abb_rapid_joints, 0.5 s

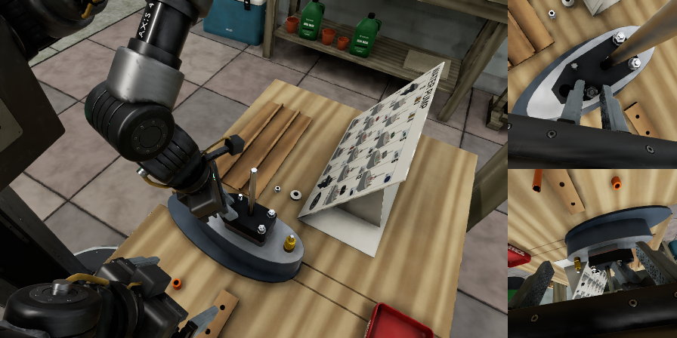R joints 96 27 -93 122 -53 -9 111, 469 -9 992, 17 56 -81, -96 29 0, 110. L joints 119 3 -129 127 -67 -9 61, 472 172 947, 36 25 -90, 57 -82 0, 22. Torso joints 715. Base. Camera 602 -128 1468, -18 61 -77, 94 34 5
T_ROB_R: MoveAbsJ [96.1,26.8,-93.2,121.8,-53.2,-9.0,110.6], vmax, fine, tool0;
T_ROB_R: g_MoveTo 109.9;
T_ROB_L: MoveAbsJ [119.4,3.5,-129.1,127.4,-66.9,-8.9,61.1], vmax, fine, tool0;
T_ROB_L: g_MoveTo 22.1;
Set_torso [714.5];
Set_base [0.0,0.0,0.0];

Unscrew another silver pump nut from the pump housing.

T_ROB_R: MoveAbsJ [96.3,26.7,-93.1,121.7,-53.3,-8.8,110.8], vmax, fine, tool0;
T_ROB_L: MoveAbsJ [117.9,11.6,-127.0,133.3,-65.3,-20.1,37.1], vmax, fine, tool0;
Set_torso [713.0];
